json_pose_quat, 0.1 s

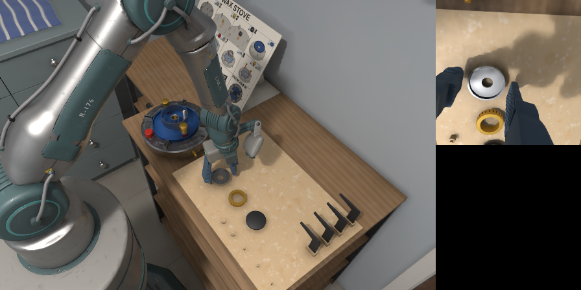R 493 -66 46, 12 -6 -99, 90 -42 13, 66. Camera 70 -460 893, 43 45 -78, 72 -69 -1
{"arm": {"position": [0.493, -0.066, 0.046], "rotation": [0.055, 0.842, 0.535, 0.035], "gripper": 0.066}}

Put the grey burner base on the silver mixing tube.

{"arm": {"position": [0.491, -0.066, 0.042]}}
